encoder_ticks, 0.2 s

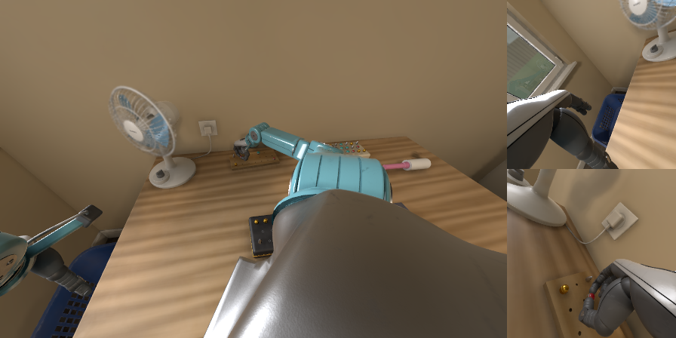R joints 1 61 16 70 60 -44 2, 437 -683 27, 5 -3 -100, 90 -44 6, 3, tips 18 33 106, 19 58 107, 6 44 72. L joints 79 2 -66 107 34 -115 78, 471 -43 225, 0 0 -100, -100 0 0, 96, tips 15 12 123, 21 -106 124, 4 -106 125. Torso joints 250. Base. Head -68 42. Camera 123 -77 561, 28 -69 -67, -93 -38 0
2054,2742,2225,2850,2734,1543,2069,3,18,33,106,19,58,107,6,44,72,2949,2071,1295,3266,2430,735,2936,96,15,12,123,21,-106,124,4,-106,125,250,0,0,2048,1277,2524

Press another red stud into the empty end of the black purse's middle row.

1977,2779,2314,2895,2839,1500,1965,1,18,34,105,19,56,107,6,44,69,2949,2071,1295,3266,2430,735,2937,96,15,12,123,21,-106,124,4,-106,125,250,0,0,2048,1279,2524
